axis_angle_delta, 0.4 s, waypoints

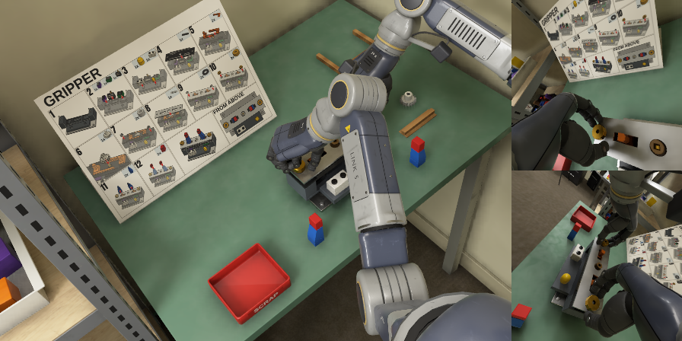R 572 -153 111, 0 -1 -100, 15 99 -1, 30, tips 16 24 124, 24 69 125, 5 68 125, -10 42 58, -22 41 52. L 572 24 109, 0 0 -100, -78 -63 1, 31, tips 14 -24 124, 23 -70 125, 6 -69 125, -10 -42 57, -21 -40 52. Base. Camera 37 369 940, 55 -26 -79, -60 -79 -16

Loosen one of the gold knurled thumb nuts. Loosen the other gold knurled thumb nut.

right position: -0.1 0.1 0.0; rotation: 0.00 0.00 -1.00 54.2; gripper: 3.2; thumb: -0.1 0.0 0.0; index: 0.0 0.1 0.0; middle: 0.0 0.1 0.0; ring: 0.0 -0.1 0.5; little: 0.1 -0.3 0.6
left position: -0.1 0.2 0.1; rotation: 0.00 0.00 -1.00 54.1; gripper: 3.2; thumb: 0.0 0.1 0.0; index: 0.0 -0.1 0.0; middle: 0.0 -0.1 0.0; ring: 0.0 0.3 0.7; little: 0.0 0.1 0.5
base: 0.0 0.0 0.0
